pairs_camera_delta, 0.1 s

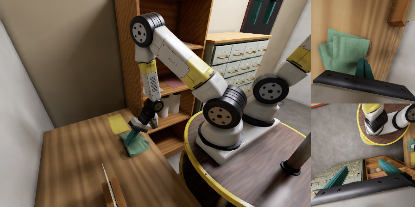R 532 -422 713, -1 85 53, -86 26 -44, 110. L -153 213 760, -57 81 12, -64 -36 -68, 2. Camera 1363, 1 -85 -53

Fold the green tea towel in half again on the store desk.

R: position x=+0 y=+0 z=+0 | L: position x=-17 y=+7 z=-10 rotation rx=-2.0 ry=-1.7 rz=+2.7 grip=+1
